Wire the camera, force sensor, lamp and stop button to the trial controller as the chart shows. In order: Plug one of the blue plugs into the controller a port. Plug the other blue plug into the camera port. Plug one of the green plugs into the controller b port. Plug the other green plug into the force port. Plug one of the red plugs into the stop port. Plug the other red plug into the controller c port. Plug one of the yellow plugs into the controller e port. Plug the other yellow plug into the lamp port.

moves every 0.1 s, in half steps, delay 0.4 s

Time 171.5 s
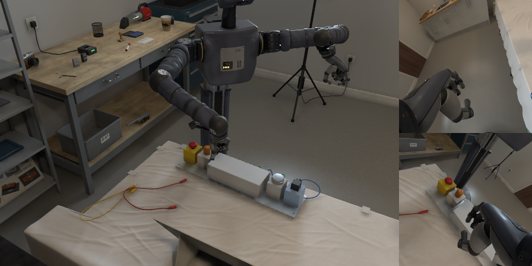C533 R513718547491599487525515596011t517528606i518566607m507543574r490540567l479539560e461645577 L649665609487598486401487504016t517475607i517431608m506457574r490460566l479461559e671631683

R472512503500536494500
R472514503502536492500e454500525
R472514501502538492500
R472514501502538494500
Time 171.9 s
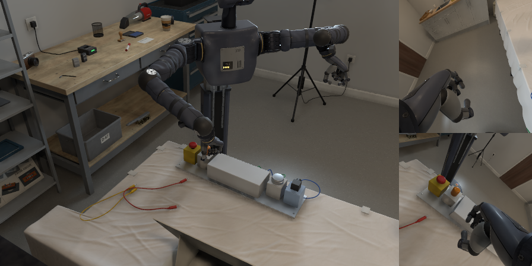C533 R507720548492599488551514585011t517528606i518566607m507543574r490540567l479539560e449646581 L649665609487598486401487504016t517475607i517431608m506457574r490460566l479461559e671631683

R473516504504536495500
R473516504504536495500
R474516502504538495500
R476518503504538495500
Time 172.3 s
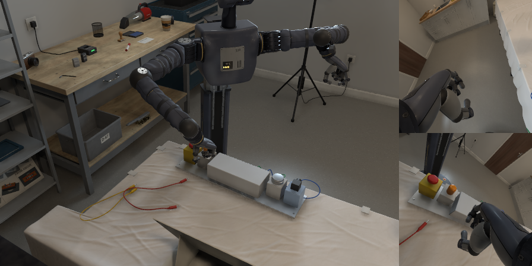C533 R501723549494599492573510568011t517528606i518566607m507543574r490540567l479539560e439646586 L649665609487598486401488504016t517475607i517431608m506457574r490460566l479461559e671631683

R475518505506536496500
R475520505506536496500
R476520503505536497500
R478522503507536498500
